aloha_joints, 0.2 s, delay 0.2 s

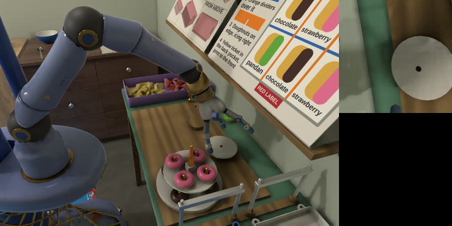R joints -7 33 20 95 -60 41 -93, 650 129 93, 55 -21 -81, -75 31 -59, 142, tips 0 -82 147, 71 41 146, -71 41 147. Torso joints 416. Base. Camera 515 -483 619, -8 80 -59, 99 10 0
[-0.128, 0.579, 0.349, 1.666, -1.046, 0.708, -1.622, 1.00, 0.000, -0.082, 0.147, 0.071, 0.041, 0.146, -0.071, 0.041, 0.147, 0.416, 0.000, 0.000, 0.000]

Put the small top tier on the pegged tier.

[-0.151, 0.605, 0.325, 1.664, -1.081, 0.697, -1.569, 1.00, 0.000, -0.081, 0.147, 0.071, 0.041, 0.146, -0.071, 0.041, 0.146, 0.416, 0.000, 0.000, 0.000]
